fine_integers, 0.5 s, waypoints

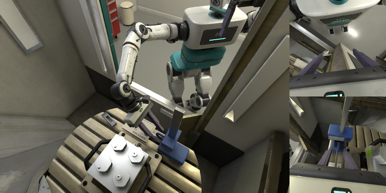R 606 -463 97, 43 47 -77, 74 -68 0, 46. L 303 -37 354, 0 0 -100, 0 100 0, 128. Camera 866 -551 732, -60 9 -80, 18 98 -2
60577,-46272,9678,-24888,-10920,-9041,4638,30300,-3703,35401,-10,31412,-4,12800

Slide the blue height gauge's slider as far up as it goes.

61294,-45724,8729,-24895,-10911,-9074,638,30282,-3698,35403,-12,31416,-5,12800
